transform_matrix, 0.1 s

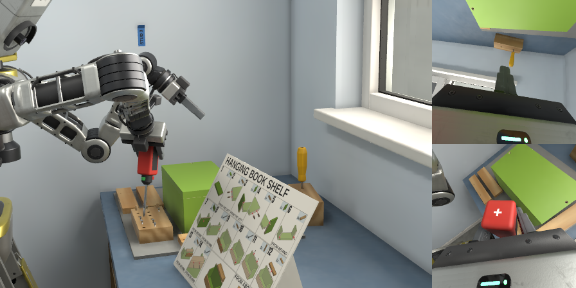R 407 37 236, 24 65 -72, 91 -41 -8, 50. L 565 119 318, 69 -20 -69, 26 97 -2, 0. Base. Camera 186 -1546 613, 24 95 -22, 97 -25 -3
right matrix: 0.349 0.907 0.236 0.407 0.636 -0.414 0.651 0.037 0.689 -0.077 -0.721 0.236; gripper: 0.050
left matrix: -0.673 0.255 0.695 0.565 0.164 0.967 -0.197 0.119 -0.722 -0.018 -0.692 0.318; gripper: 0.000
base: 0.000 0.000 0.000

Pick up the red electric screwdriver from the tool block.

right matrix: 0.346 0.909 0.231 0.406 0.638 -0.409 0.652 0.031 0.688 -0.078 -0.722 0.220; gripper: 0.040
